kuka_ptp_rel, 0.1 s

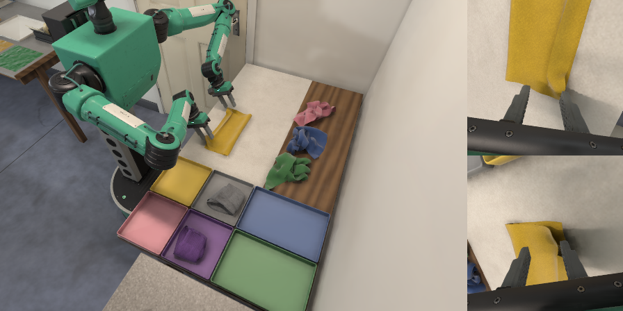R joints 83 10 -112 123 -133 88 30, 423 28 59, 47 0 -89, -89 0 -47, 44. L joints 72 68 -106 140 31 -71 -4, 423 272 56, 46 0 -89, -89 0 -46, 44. Torso joints 622. Base. Camera 894 -695 1013, -26 56 -79, 91 42 0

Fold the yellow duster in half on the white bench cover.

R: PTP_REL {A1 0.58, A2 0.86, A3 1.67, A4 0.01, A5 3.62, A6 -0.82, A7 -1.95}
L: PTP_REL {A1 1.90, A2 0.16, A3 1.10, A4 -0.44, A5 6.41, A6 -0.47, A7 -2.59}
